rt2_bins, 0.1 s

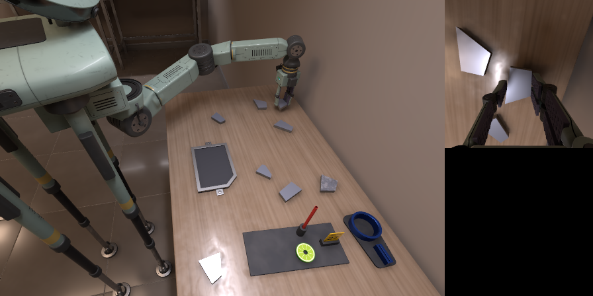R 872 -86 44, 0 0 -100, 98 -21 0, 41. Base. Camera 158 -678 650, 38 57 -72, 85 -53 2

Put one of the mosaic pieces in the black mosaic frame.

0 128 128 136 128 128 128 173 128 128 128
